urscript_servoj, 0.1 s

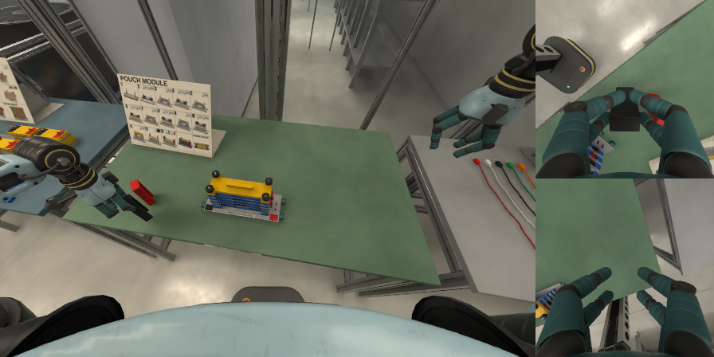R joints 84 74 -63 91 -91 112 -42, 450 -441 314, 0 0 -100, -53 -85 0, 33, tips 19 -25 131, 19 25 131, -19 25 131, -19 -24 131. L joints 63 95 -75 114 -94 78 64, 369 440 136, 0 1 -100, 72 69 1, 2, tips 19 12 127, 19 -6 125, -19 -26 131, -19 26 131. Torso joints 780. Base. Head 0 54. Camera 125 0 620, 58 0 -81, 0 -100 0
servoj([1.4737, 1.2990, -1.0959, 1.5964, -1.5916, 1.9518, -0.7279]) # right
rq_move(180) # right
set_thumb([0.019, -0.025, 0.131]) # right
set_index([0.019, 0.025, 0.131]) # right
set_middle([-0.019, 0.025, 0.131]) # right
set_ring([-0.019, -0.024, 0.131]) # right
servoj([1.0943, 1.6537, -1.3141, 1.9885, -1.6351, 1.3555, 1.1085]) # left
rq_move(249) # left
set_thumb([0.019, 0.012, 0.127]) # left
set_index([0.019, -0.006, 0.125]) # left
set_middle([-0.019, -0.026, 0.131]) # left
set_ring([-0.019, 0.026, 0.131]) # left
set_torso([0.780])
set_base([0.000, 0.000, 0.0000])
set_head([0.0016, 0.9499])

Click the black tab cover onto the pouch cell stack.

rq_move(179) # right
set_thumb([0.019, -0.024, 0.131]) # right
set_index([0.019, 0.024, 0.131]) # right
servoj([1.0970, 1.5847, -1.2924, 2.0417, -1.6560, 1.3908, 1.0430]) # left
rq_move(255) # left
set_thumb([0.019, 0.011, 0.126]) # left
set_index([0.019, -0.003, 0.123]) # left
set_middle([-0.019, 0.000, 0.121]) # left
set_ring([-0.019, 0.000, 0.121]) # left
set_base([0.000, 0.000, -0.0004])
